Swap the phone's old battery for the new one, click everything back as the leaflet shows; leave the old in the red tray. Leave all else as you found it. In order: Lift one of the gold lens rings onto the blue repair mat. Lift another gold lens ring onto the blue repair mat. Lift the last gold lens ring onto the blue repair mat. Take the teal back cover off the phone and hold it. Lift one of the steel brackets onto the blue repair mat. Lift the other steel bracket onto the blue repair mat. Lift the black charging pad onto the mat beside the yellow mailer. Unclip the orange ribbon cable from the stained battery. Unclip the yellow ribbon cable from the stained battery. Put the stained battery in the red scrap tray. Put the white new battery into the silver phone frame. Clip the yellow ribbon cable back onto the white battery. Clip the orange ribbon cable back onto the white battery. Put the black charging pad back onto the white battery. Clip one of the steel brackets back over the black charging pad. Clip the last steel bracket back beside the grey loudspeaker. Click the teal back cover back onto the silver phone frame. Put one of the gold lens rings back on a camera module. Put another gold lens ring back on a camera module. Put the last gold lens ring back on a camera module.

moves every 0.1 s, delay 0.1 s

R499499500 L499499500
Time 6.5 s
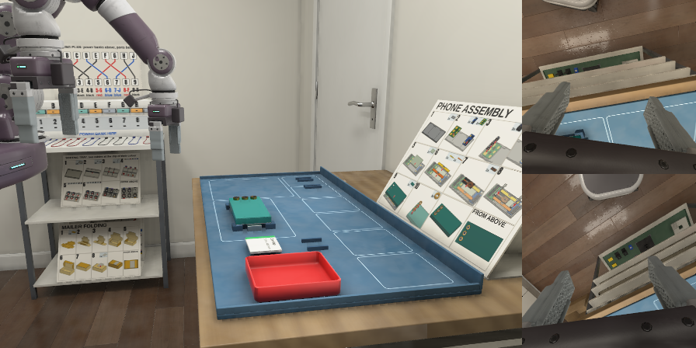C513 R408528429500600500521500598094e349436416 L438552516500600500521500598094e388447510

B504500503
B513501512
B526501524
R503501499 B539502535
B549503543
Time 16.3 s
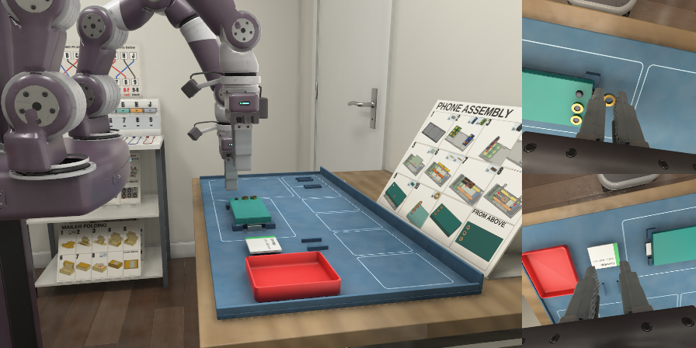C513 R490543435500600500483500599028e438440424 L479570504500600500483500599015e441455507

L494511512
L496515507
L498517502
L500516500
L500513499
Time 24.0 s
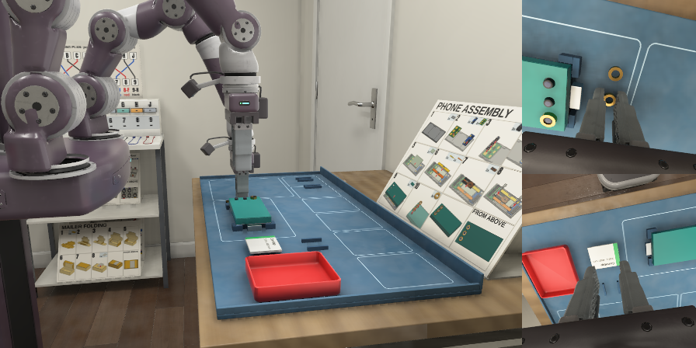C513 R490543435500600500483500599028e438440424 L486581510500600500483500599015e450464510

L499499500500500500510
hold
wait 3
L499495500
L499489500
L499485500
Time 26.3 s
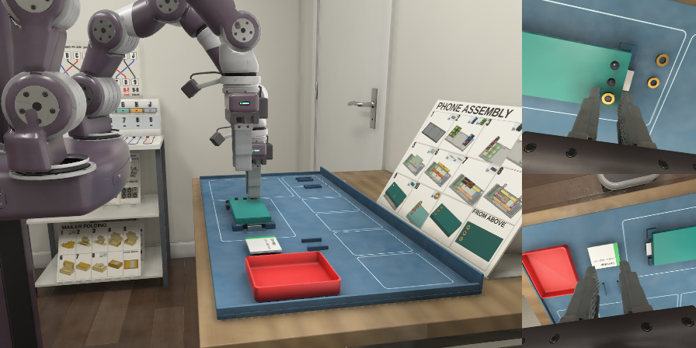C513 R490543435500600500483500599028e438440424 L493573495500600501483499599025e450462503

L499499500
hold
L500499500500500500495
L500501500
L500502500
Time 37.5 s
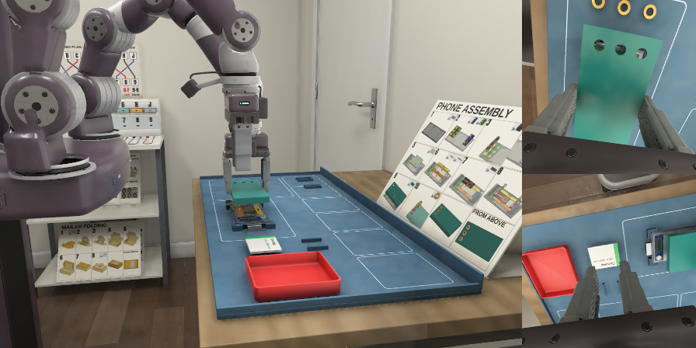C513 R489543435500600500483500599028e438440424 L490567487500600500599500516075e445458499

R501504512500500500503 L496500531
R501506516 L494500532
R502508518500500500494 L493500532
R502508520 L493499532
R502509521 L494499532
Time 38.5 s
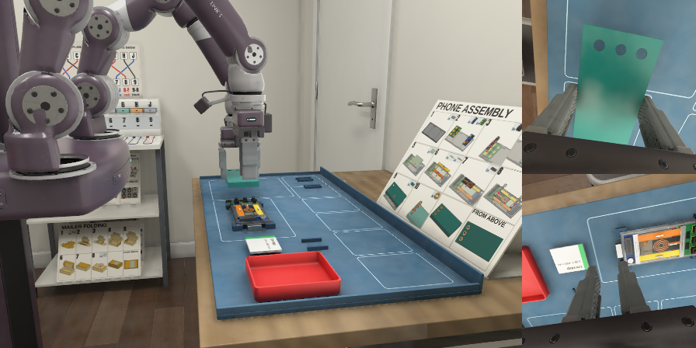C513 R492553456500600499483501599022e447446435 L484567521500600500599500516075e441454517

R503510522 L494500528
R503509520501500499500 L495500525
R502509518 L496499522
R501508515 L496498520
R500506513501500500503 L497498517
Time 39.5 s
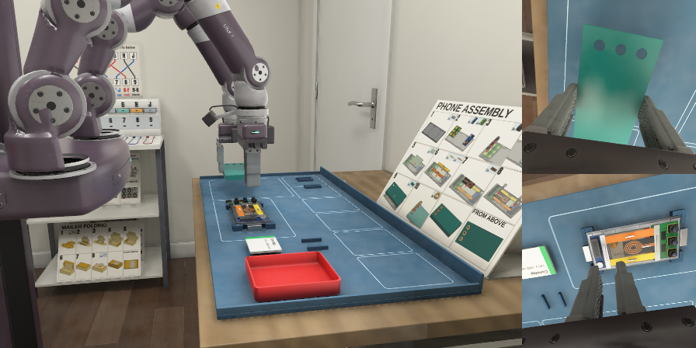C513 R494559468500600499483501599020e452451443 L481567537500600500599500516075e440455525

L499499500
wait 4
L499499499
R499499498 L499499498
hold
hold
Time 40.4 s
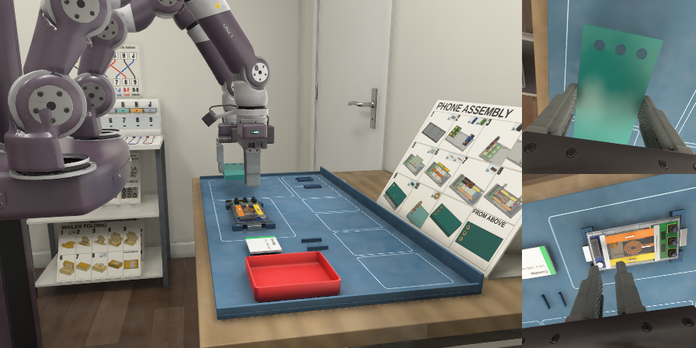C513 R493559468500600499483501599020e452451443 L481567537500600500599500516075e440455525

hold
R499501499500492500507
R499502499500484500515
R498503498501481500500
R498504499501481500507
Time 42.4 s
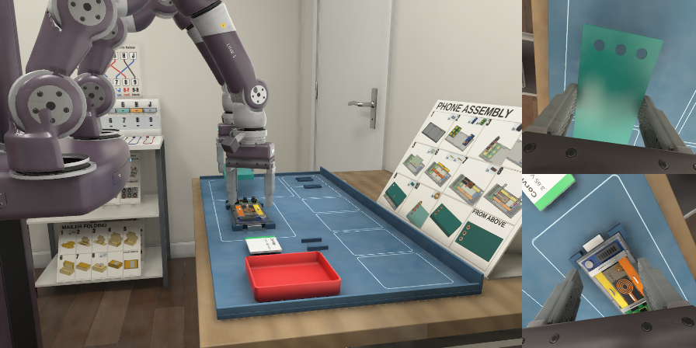C513 R493570467500600500402500522071e457457446 L481567537500600500599500516075e440455525

R499505499500481500497
R499504499500481500500
R500504498500483500500
R499503498500490500500
R499502499
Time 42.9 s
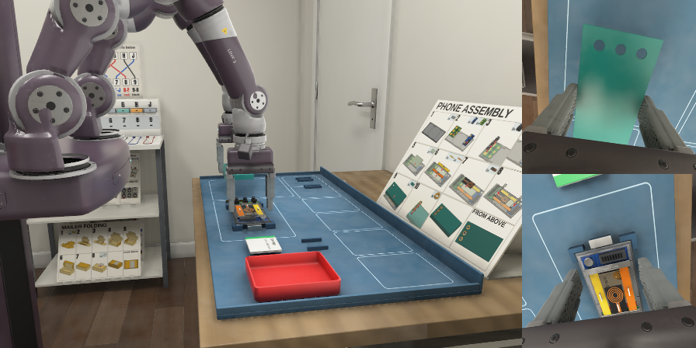C513 R493573467500600499401500487072e458458446 L481567537500600500599500516075e440455525

hold
hold
hold
R500501499500499500503
R501503499
R501504499500500500495
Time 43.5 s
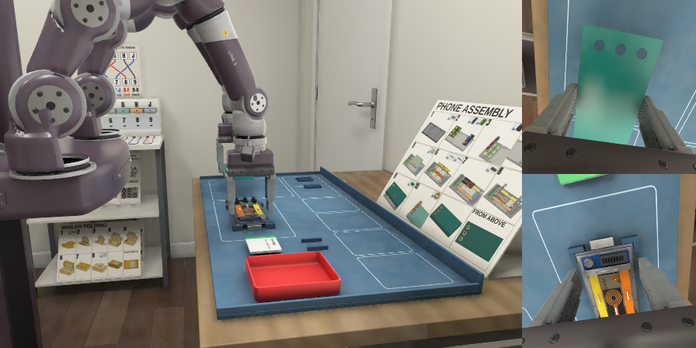C513 R493574466500600499401500483075e459459447 L481567537500600500599500516075e440455525

R501505499500500500493
R500505499
R499504500
R499502500
hold
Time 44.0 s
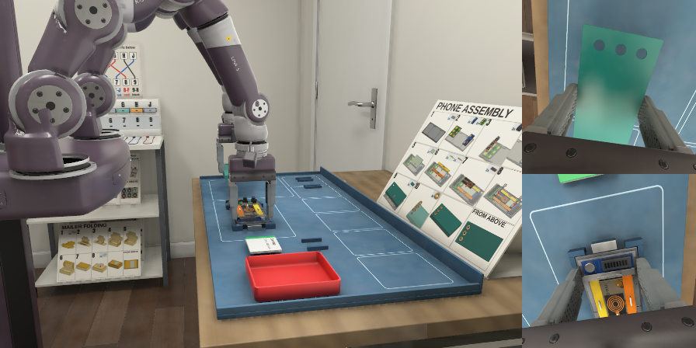C513 R493577466500600499401500483068e460461447 L481567537500600500599500516075e440455525

hold
R499499499501500499460
R499500499501500499460
R500500499500500500490
R500500499500500500490
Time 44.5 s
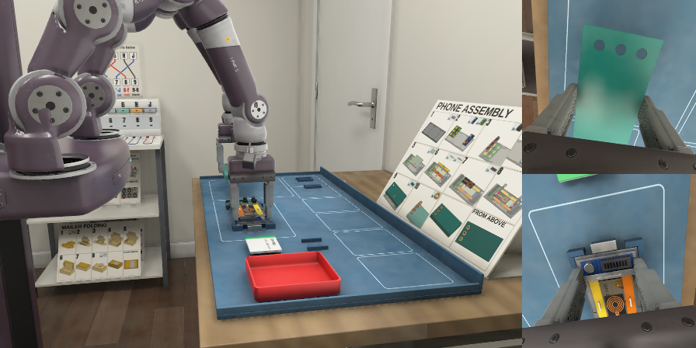C513 R493577466501600500401501483061e460461447 L481567537500600500599500516075e440455525

R500500499500500500490
hold
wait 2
R499499499
R499498499
hold
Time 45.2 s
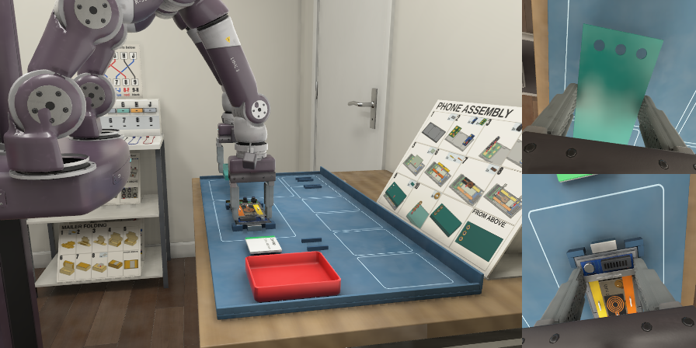C513 R493577466500600500401500483061e460461447 L481567537500600500599500516075e440455525

R499496499
R499495499
R498495500
R499497500
R500497500
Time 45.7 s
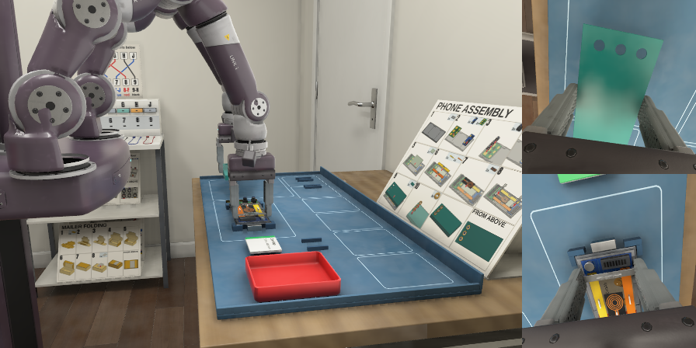C513 R493576466500600500401500483061e459460447 L481567537500600500599500516075e440455525

hold
hold
hold
R499494498
R500490496
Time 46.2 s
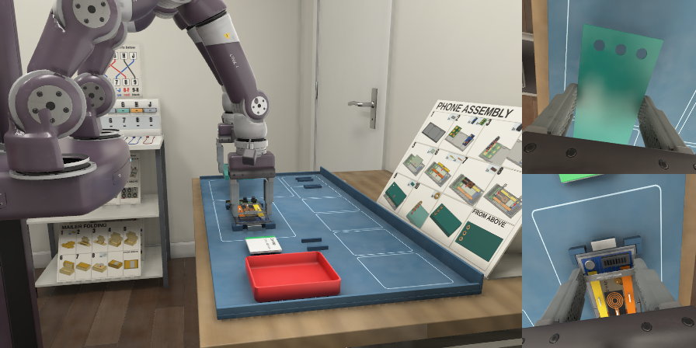C513 R493575467500600500401500483061e459460447 L481567537500600500599500516075e440455525

R501491490
R502495483
R502497478
R502498476
R503499476
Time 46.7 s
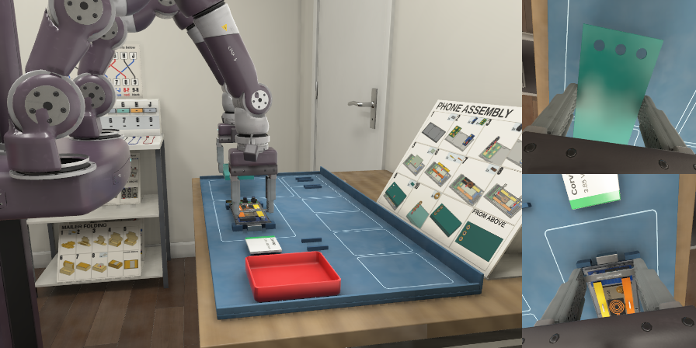C513 R494572459500600500401500483061e458457442 L481567537500600500599500516075e440455525

R504500475
R503502476
R502504479
R502509486
R501515493
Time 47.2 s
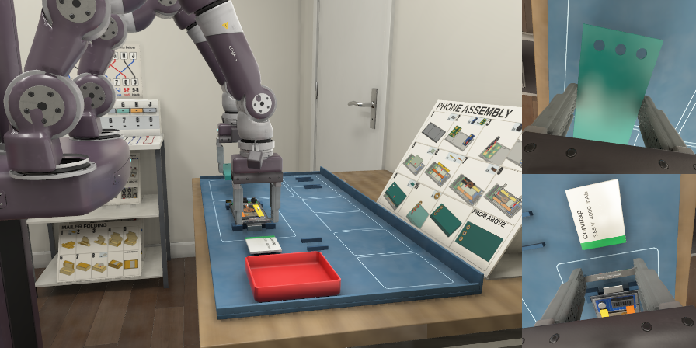C513 R496574447500600500401500483061e461457435 L481567537500600500599500516075e440455525

R500516497
R500513499
R499508500
R499503501
hold
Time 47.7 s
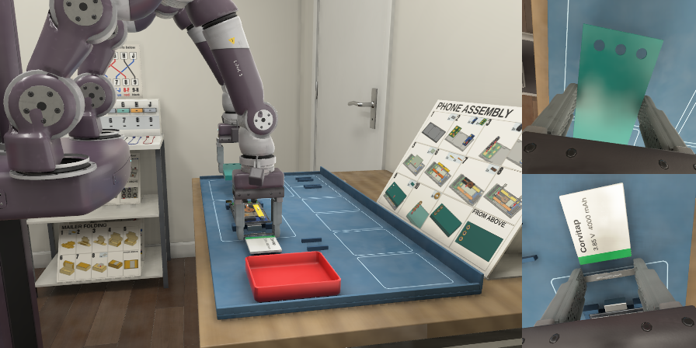C513 R497580446500600500401500483061e465461436 L481567537500600500599500516075e440455525

R499500500
hold
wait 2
R499500499
hold
R499501499
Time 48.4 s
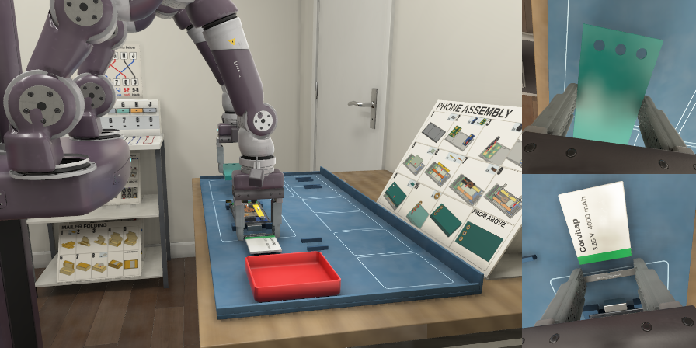C513 R496581446500600500401500483061e465462436 L481567537500600500599500516075e440455525

hold
R499500500
hold
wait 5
R500499500500500500514
R500499500500501500509
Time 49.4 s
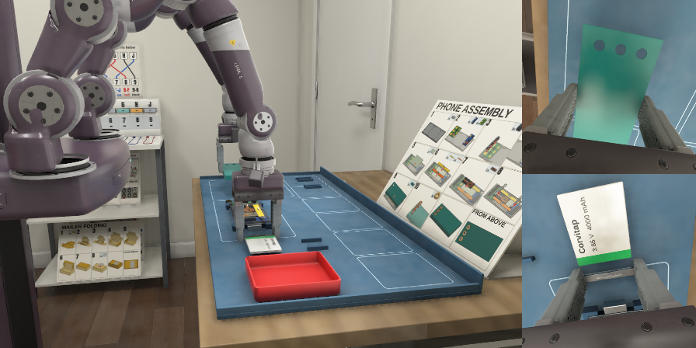C513 R496581446500600500401500483061e465462436 L481567537500600500599500516075e440455525

hold
hold
hold
hold
R499494499
R499488498
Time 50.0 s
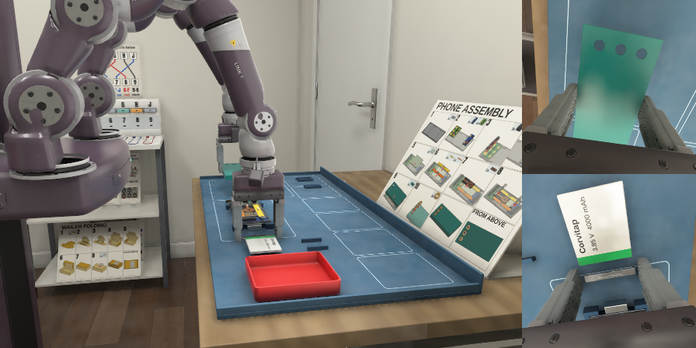C513 R497581446500600500401500484070e465461436 L481567537500600500599500516075e440455525

R499485498
R499484500
R498485505
R497486511
R496491517
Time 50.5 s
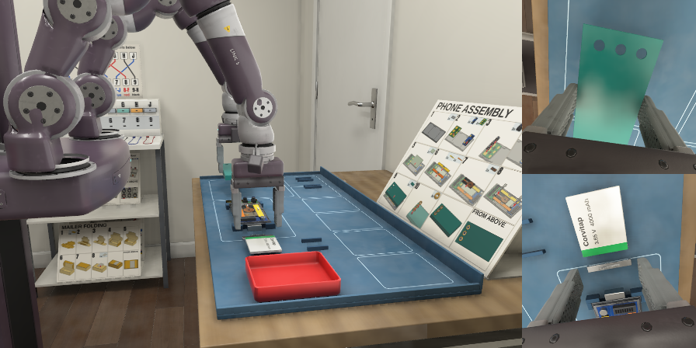C513 R496574447500600500401500484070e461457435 L481567537500600500599500516075e440455525

R496496522
R496499524
R495499524
R495500524
R496500525
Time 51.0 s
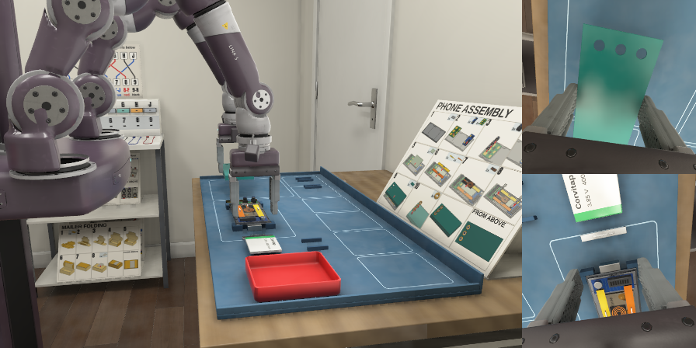C513 R494572458500600499401500484070e459457441 L481567537500600500599500516075e440455525

R496500525
R495500524
R495500524
R495499524
R495499523
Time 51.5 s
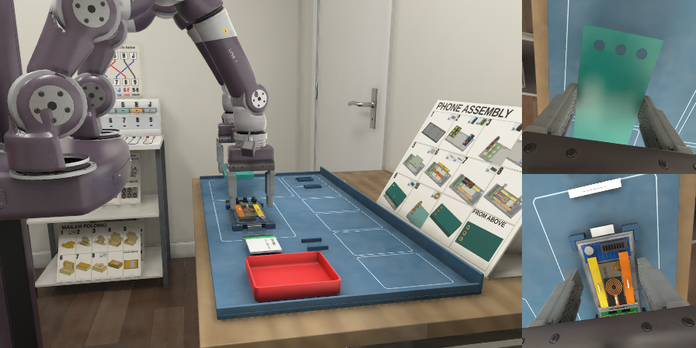C513 R493572471500600499401500484070e457459449 L481567537500600500599500516075e440455525

R495499521
R494500520
R494500520
R495500518
R496501515
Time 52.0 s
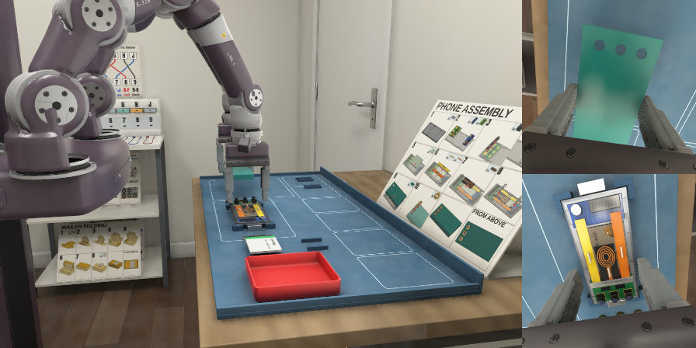C513 R490572483500600499401500484070e456461455 L481567537500600500599500516075e440455525

R497505511
R499508505
R500506501
hold
R499499499
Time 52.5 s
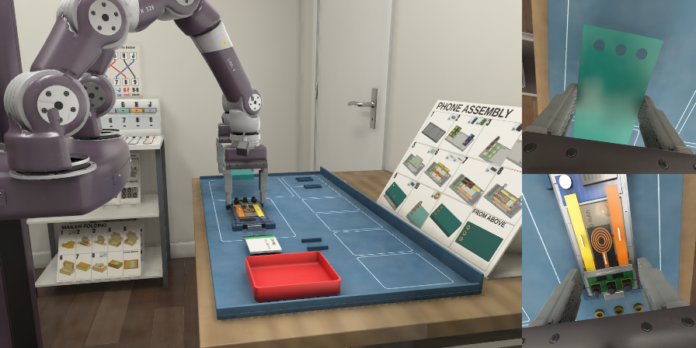C513 R489575488500600499401500484070e456464459 L481567537500600500599500516075e440455525

hold
R499499500500499500503
R500501499
R500502498500500500493
R500503498
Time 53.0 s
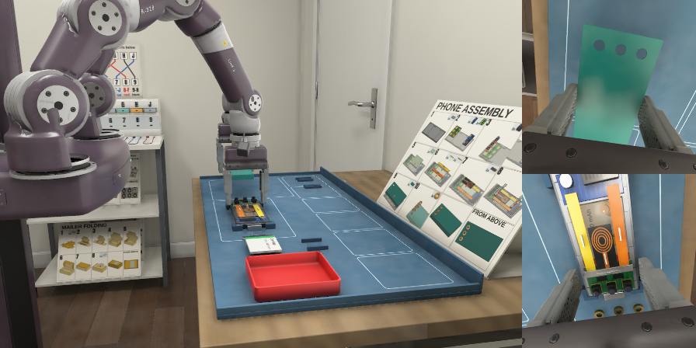C513 R489575488500600499401500483073e456464459 L481567537500600500599500516075e440455525

R499503498
R499502498500499499500
hold
hold
hold
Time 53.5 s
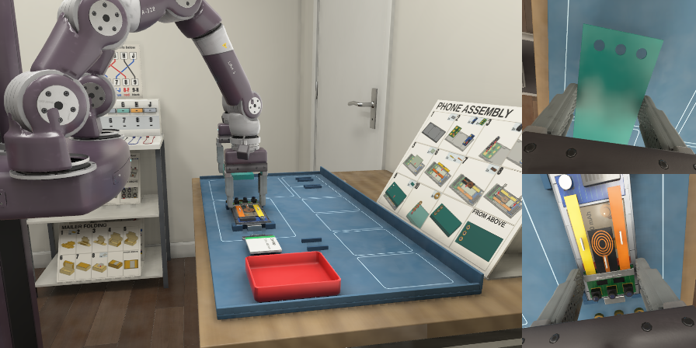C513 R489577488501600499401500483066e457465459 L481567537500600500599500516075e440455525

hold
R500500500
R500501500501501500460
R500500500501501500460
R499499499500500500460
R500499499500500500490
R500499499500500500490
